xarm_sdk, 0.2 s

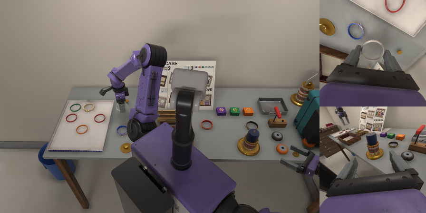R 583 -179 877, -8 97 -21, 100 8 0, 94. L 177 593 890, 0 1 -100, 47 88 1, 68. Base. Camera -271 -296 1858, 44 55 -71, 76 -65 -2
right.set_servo_cartesian([583.3, -178.9, 876.7, -179.9, -78.0, 94.6])
right.set_gripper_position(850)
left.set_servo_cartesian([176.9, 592.9, 889.6, 179.5, -0.2, 152.2])
left.set_gripper_position(611)
base.move(0.0, 0.0, 0.0)

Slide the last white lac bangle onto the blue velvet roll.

right.set_servo_cartesian([583.2, -178.9, 876.9, -179.9, -78.1, 94.7])
left.set_servo_cartesian([220.7, 545.6, 897.5, 180.0, -0.3, 143.7])
left.set_gripper_position(600)
base.move(0.1, 0.0, 0.0)
